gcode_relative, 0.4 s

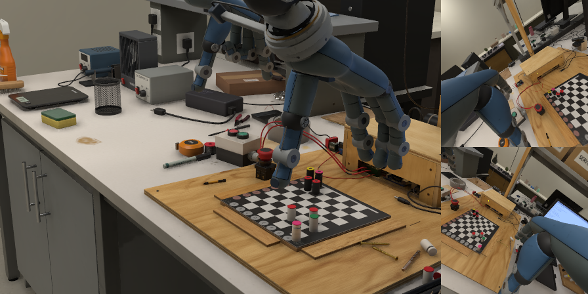R 638 -283 217, 0 0 -100, 100 0 0, 154, tips 26 -17 196, 37 167 199, 7 168 200, -22 168 194. L 797 198 231, 0 0 -100, -100 0 0, 110, tips 26 18 196, 27 -167 197, 11 -70 123, -18 -64 107. Camera -33 -989 583, 52 78 -34, 83 -55 0

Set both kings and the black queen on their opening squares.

T2 G91 G1 X3.3 Y-6.9 Z-4.9 A0.1 B0.1 C-0.5 S97.1
T2 M100 (thumb) 0.1 -9.6 1.9
T2 M100 (index) 0.1 17.9 2.0
